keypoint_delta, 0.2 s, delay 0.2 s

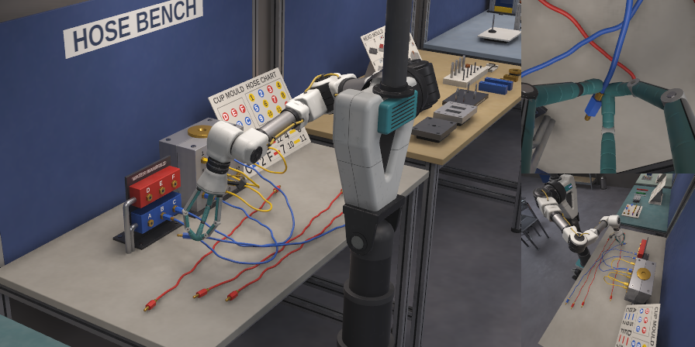R -167 1074 2016, -27 96 -4, -16 -8 -98, 0, tips 0 -12 198, 1 1 198, -5 3 197. Base. Camera 1159, 0 40 92, 100 0 0

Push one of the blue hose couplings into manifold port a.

R456506539517502557460489481t500530487i463480477m532481481 B500500500
